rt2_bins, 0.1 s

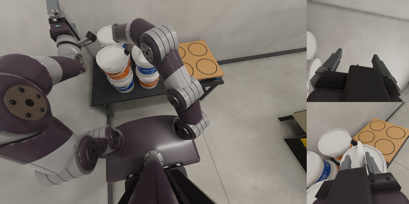R 620 -74 475, 62 -54 -57, -66 -75 0, 46. L 527 239 675, 96 10 24, -23 -10 97, 94. Base. Camera 0 -10 900, 39 -8 -92, -19 -98 0

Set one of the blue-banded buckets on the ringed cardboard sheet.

0 135 121 124 128 128 128 129 128 128 128 128 128 128 0 128 128 128
